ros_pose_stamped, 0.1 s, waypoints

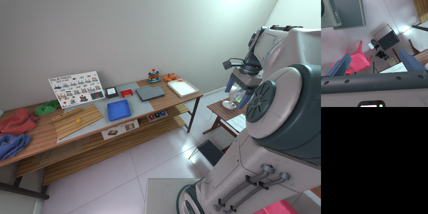R 401 -183 1259, 0 0 -100, 100 -2 0, 110. Base. Head 0 42. Camera 7 150 1554, 74 0 -67, 0 -100 0
pose: {position: {x: 0.4013, y: -0.1831, z: 1.2590}, orientation: {x: -0.714, y: -0.700, z: 0.000, w: 0.002}}
gripper: {position: 0.1100}
base: {forward: 0.0000, left: 0.0000, turn_left: 0.000}
head: {pan: 0.002, tilt: 0.734}

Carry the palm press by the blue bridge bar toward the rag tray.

pose: {position: {x: 0.4016, y: -0.1841, z: 1.2588}, orientation: {x: -0.711, y: -0.703, z: 0.000, w: 0.002}}
base: {forward: 0.1181, left: 0.0001, turn_left: 0.003}
head: {pan: 0.006, tilt: 0.734}
